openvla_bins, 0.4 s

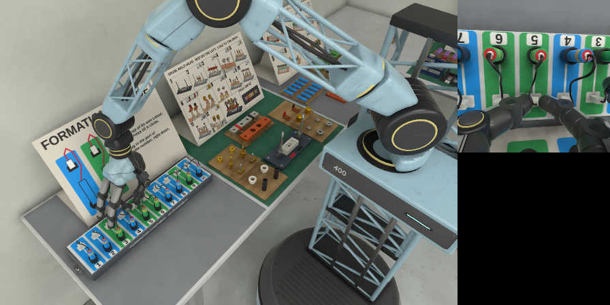R -295 150 1063, 3 83 55, -67 42 -61, 5, tips 0 -13 175, 30 95 176, 0 16 178, -30 94 177. Base. Camera 915, 1 -71 -70

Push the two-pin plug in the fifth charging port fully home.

128 124 124 128 128 128 0 128 128 128 128 128 128 128 128 128 128 128 128 128 128 128
